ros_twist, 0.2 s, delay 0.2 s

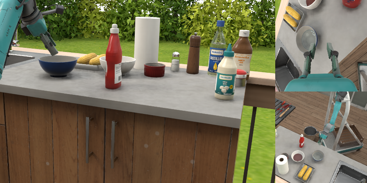R 788 559 1044, 53 32 -78, -6 -91 -41, 36. Camera 526 -650 1232, 43 86 -27, 90 -44 4

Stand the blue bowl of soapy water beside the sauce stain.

twist: {linear: {x: -0.014, y: 0.066, z: -0.028}, angular: {x: 0.04, y: 0.36, z: -0.32}}
gripper: {position: 0.036}
